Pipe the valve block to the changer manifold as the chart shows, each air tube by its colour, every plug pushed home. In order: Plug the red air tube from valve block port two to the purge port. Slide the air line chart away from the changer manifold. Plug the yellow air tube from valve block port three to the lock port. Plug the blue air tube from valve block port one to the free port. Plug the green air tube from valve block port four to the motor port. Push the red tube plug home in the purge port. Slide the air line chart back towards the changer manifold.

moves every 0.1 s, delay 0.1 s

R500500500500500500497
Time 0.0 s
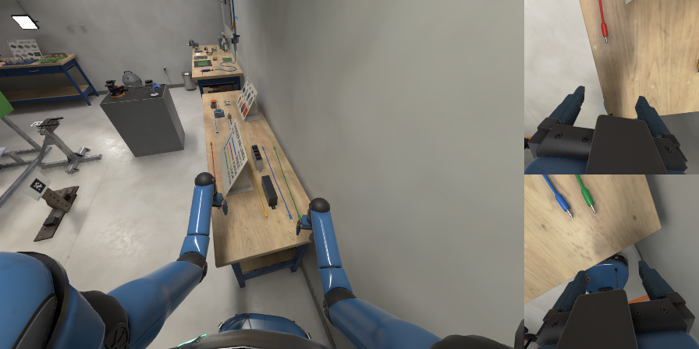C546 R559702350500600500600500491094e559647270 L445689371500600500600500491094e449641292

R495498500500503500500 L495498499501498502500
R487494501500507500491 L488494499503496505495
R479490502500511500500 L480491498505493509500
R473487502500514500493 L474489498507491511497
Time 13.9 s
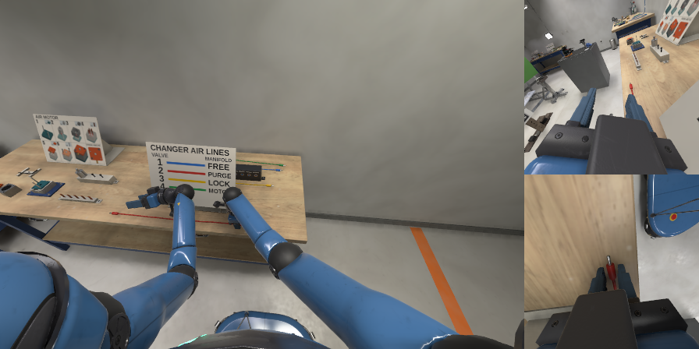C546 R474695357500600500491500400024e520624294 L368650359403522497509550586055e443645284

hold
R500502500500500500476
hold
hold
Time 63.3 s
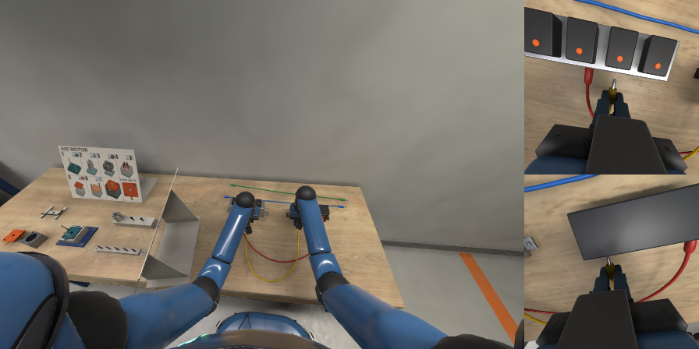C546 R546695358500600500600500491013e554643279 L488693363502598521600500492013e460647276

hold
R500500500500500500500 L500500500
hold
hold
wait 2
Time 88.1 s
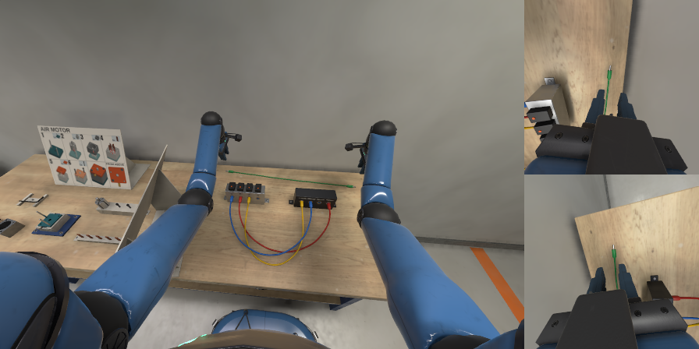C546 R618639398515598515489517402027e585603316 L456638421503597526518474595027e453602330

R503499501500502500500
hold
R499499499 L500500499500500500500
hold
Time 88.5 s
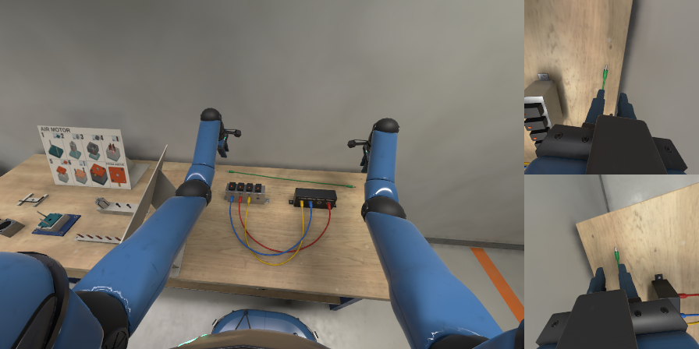C546 R619638398515598515486517403026e585602317 L456638423504597526516474595027e452601331

hold
R500500500 L500500500
R500504500e500505500 L500504500e500505500
R500512500e500513500 L500512500e500513500
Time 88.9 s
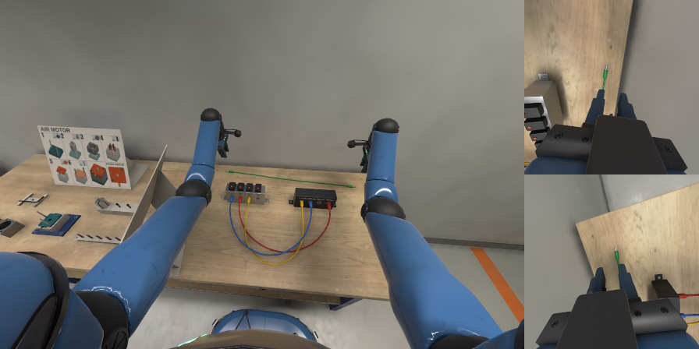C546 R619638398515598515486517403026e585603317 L456638423504597525516474595027e452602331

R500520500e500520500 L500520500e500520500
R500525500e500523499 L500525500e500523499
R500526500e500523499 L500526500e500523499
R500522500e500522499 L500522500e500522499
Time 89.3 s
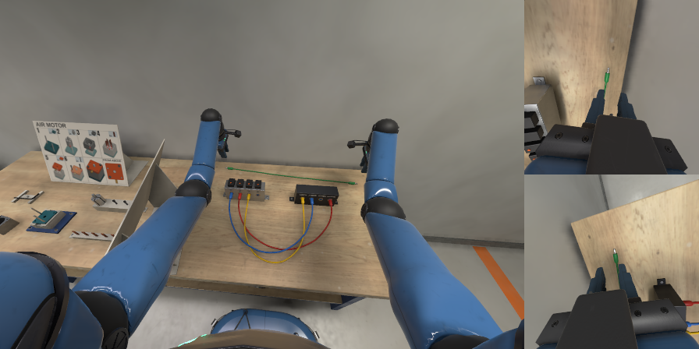C546 R619640398515598515486517403026e585604316 L456640423504597525516475595027e452603331

R500520499e500522500 L500520500e500522500
R500519499e500522500 L500519500e500521500
R500515500e500520501 L500515500e500520501
R500507500 L500507500
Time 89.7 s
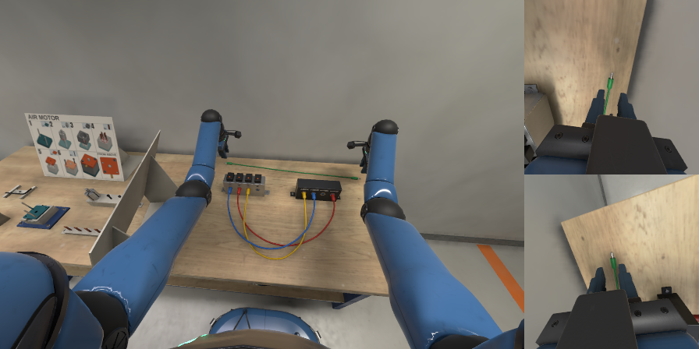C546 R619639398515598515486517403026e585603317 L456639423504597525516474595027e452602331

hold
hold
hold
hold
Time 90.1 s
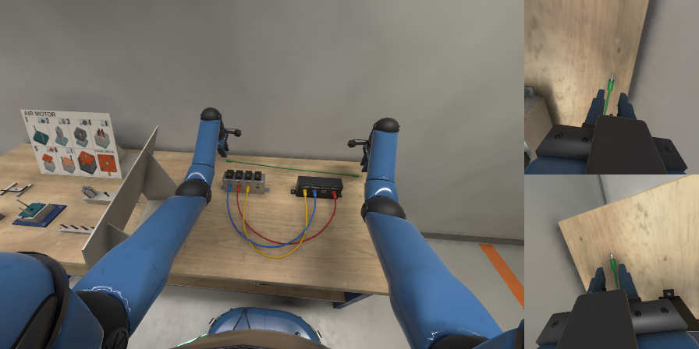C546 R619638398515598515486517403026e585602317 L456638423504597525516474595027e452601331

R497509502 L502509501
R495518504500501500500 L505517502
R493524505 L507524504
R492526505501501500497 L507526505501499500497
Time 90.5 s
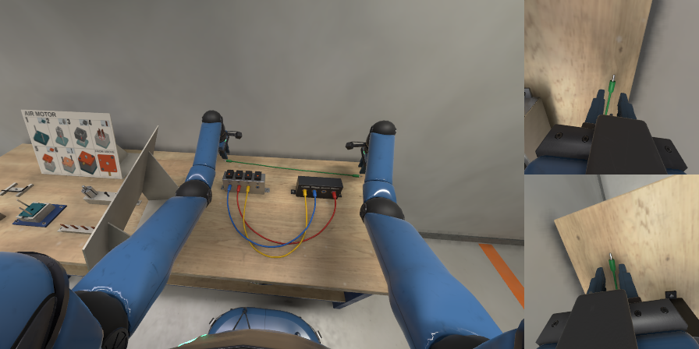C546 R618643399515598515485517403026e584603317 L458643424504597525516474595027e453601331

R494524504 L505523504
R497518503500501500495 L503518504
R499512502 L501512503500500500500
R500509501500500500495 L500508502
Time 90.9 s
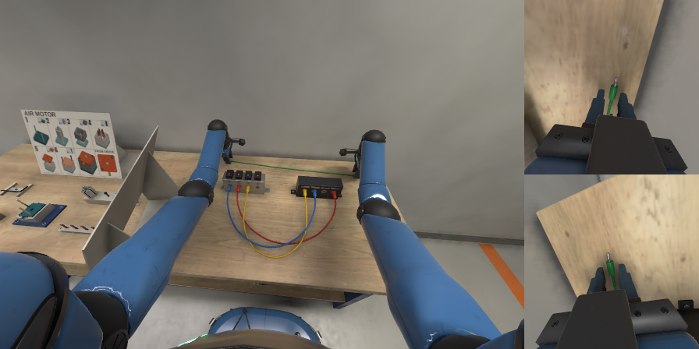C546 R616653401515598515484517403021e583603317 L460653426504597526515474595024e454600331

R500505501 L500504501500500500493
R500502500 L500502500
L500502501
hold
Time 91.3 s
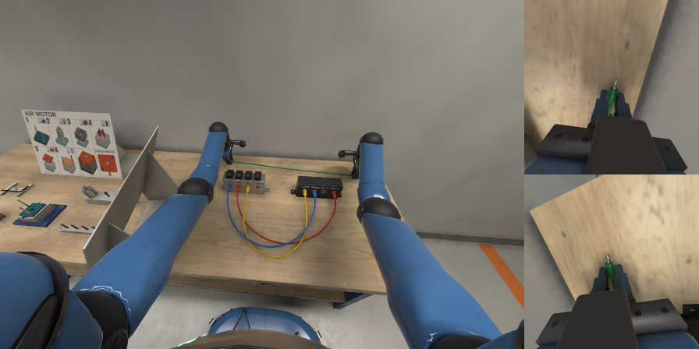C546 R616654402515598515484517403016e583603317 L460654427504597525515474595017e454599332

hold
R500502500500500500484 L500501501500500500483
hold
hold
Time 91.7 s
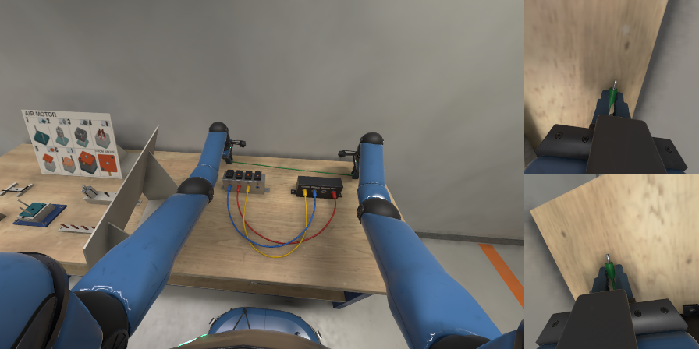C546 R616654402515598515484517403016e583603317 L460654427504597525515474596013e454599332

hold
hold
hold
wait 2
R500501501 L500500500
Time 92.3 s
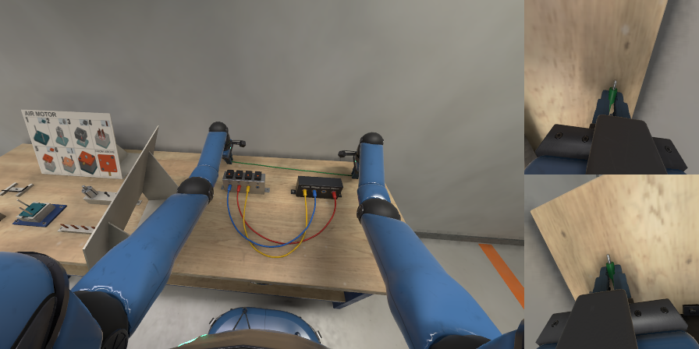C546 R616654402515598515484518403013e583604317 L460654427504597525515474596013e454599332

R500497501e500496500 L500497500e500498499
R500492500e500491500 L500491500e500492499
R500485500e500485500 L500485500e500485500
R500480499e500482500 L500481499e500482500
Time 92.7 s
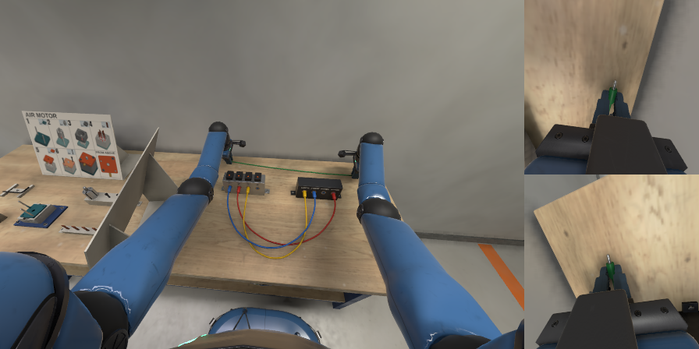C546 R616654401515598515484517403013e583603316 L460654426504597525515474596013e454599331

R500476499e500481500 L500477499e500481500
R501475499e500480500 L500474500e500481500
R501478500e500480500 L500477500e500481500
R500480500e500481500 L500480500e500481500
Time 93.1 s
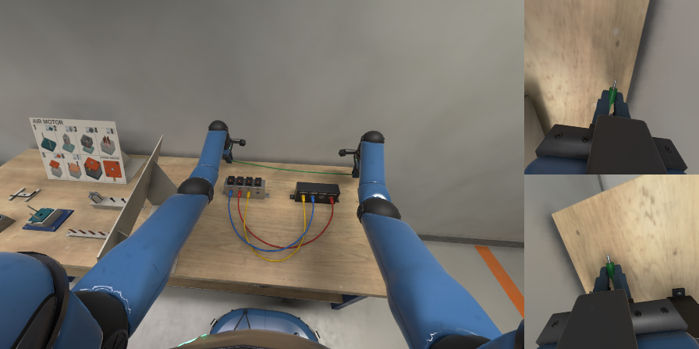C546 R616652402515598515484517403013e583603317 L460652427504597525515474596013e454599332

R500482499e500481500 L500482500e500482500
R500483499e500481500 L499482500e500482500
R500481499e500481500 L499481500e500482500
R500480500e500481500 L500481500e500482500
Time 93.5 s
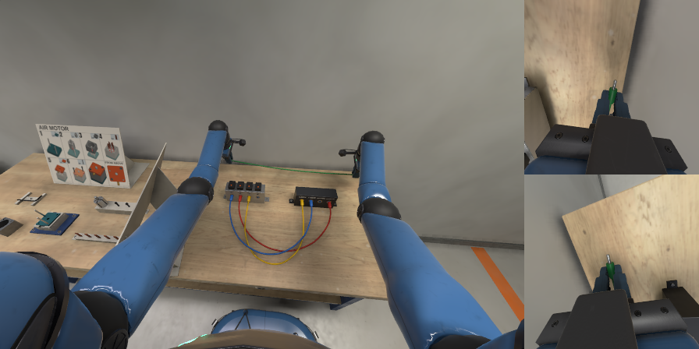C546 R616653401515598515484517403013e583603317 L460653427504597525515474596013e454599332

R500481500e500481500 L500481500e500482499
R500482500e500481500 L500481500e500482499
R500481499e500482500 L500481499e500482499
R500481499e500481499 L500481499e500482499
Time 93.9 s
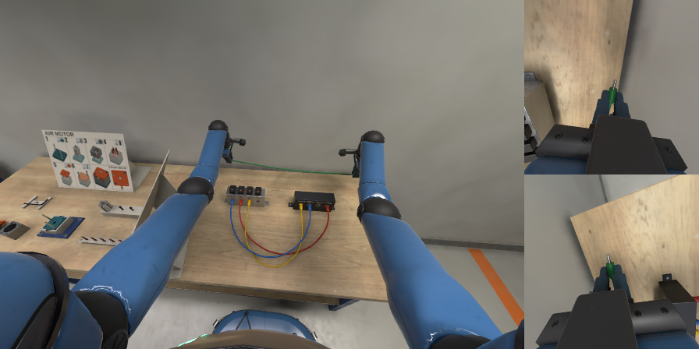C546 R616653401515598515484517403013e583603317 L460652427504597525515474596013e454599332

R500481500e500480500 L500481500e500481500
R500482500e500481500 L499482500e500482500
R500482500e500482500 L499482500e500482500
R500482499e500482499 L500482500e500482499
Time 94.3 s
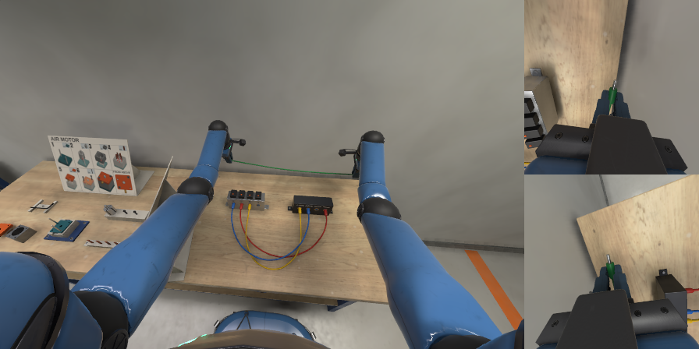C546 R616653402515598515484517403013e583603317 L460653427504597525515474596013e454599332

R500480499e500481499 L500480500e500481499
R500480499e500480500 L500480499e500481499
R500479499e500479500 L500479499e500481499
R500479500e500479500 L500479500e500480500
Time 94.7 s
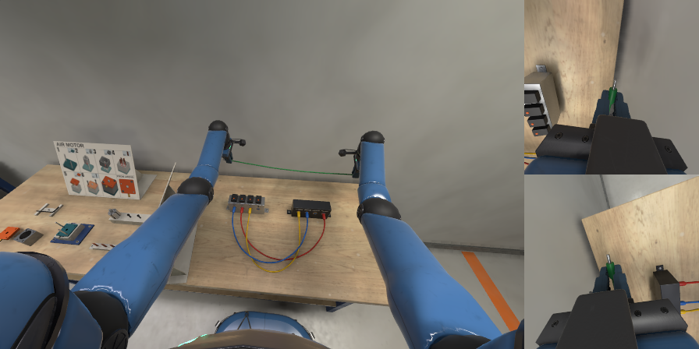C546 R616653401515598515484517403013e583603317 L460653427504597525515474596013e454599332

R500481500e500481500 L500481500e500481500
R500482500e500482500 L500482500e500482499
R500482500e500482500 L499482500e500483499
R500482499e500482500 L499482500e500483499
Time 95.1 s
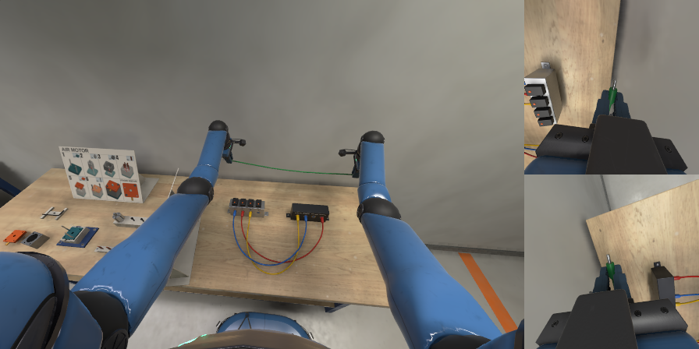C546 R616653402515598515484517403013e583603317 L460653427504597525515474596013e454599332

R500484499e500482499 L500484499e500482499
R500488499e500483499 L500489499e500484499
R500494499e500490500 L500494499e500491499
hold
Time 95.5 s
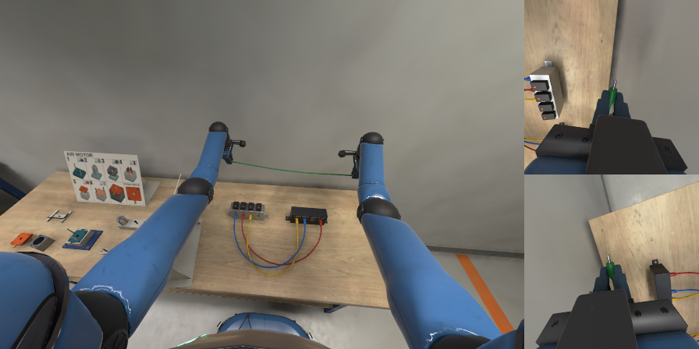C546 R616655401515598515484517403013e583603317 L460655427504597525515474596013e454599332

hold
L500499501
hold
hold
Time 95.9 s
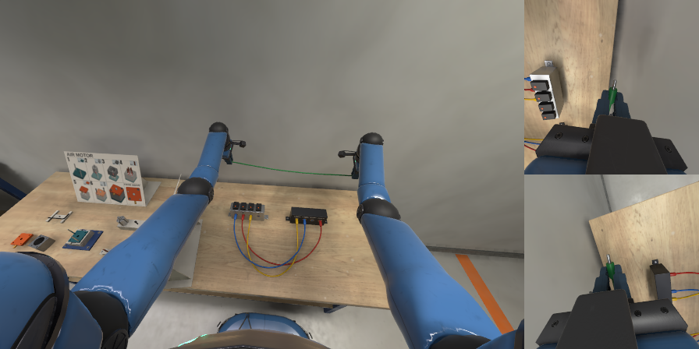C546 R616655401515598515484517403013e583604316 L460655426504597525515475596013e454599332

hold
R499499495500495499500 L500499494500504501500
R497499490499490499500 L501499488500509501500
R495500485498487499500 L502499482499512502500
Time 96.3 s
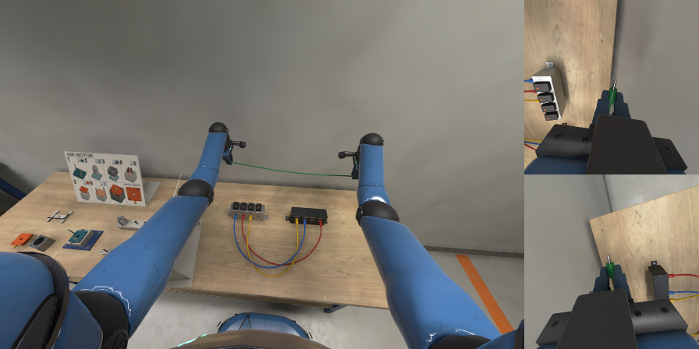C546 R615655399514598516491517402013e582607314 L460655424505597525521474594013e454603329

R494499482498484499500 L502499478498514502500
R493499481498483499500 L502500477498516502500
R493500481498483499500 L502500477498516503500
R492502482498483499500 L503501477497516503500
